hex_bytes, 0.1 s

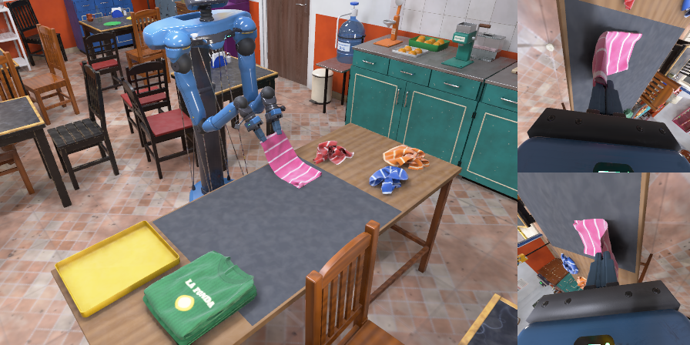R -11 1010 1814, 50 80 -34, -52 59 62, 2. L 73 1009 1883, 24 80 -55, 52 -59 -62, 6. Base. Camera 1981, -2 56 83, 100 3 0

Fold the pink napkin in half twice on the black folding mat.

800800800800800800FFF800800800800800800FFF800800800
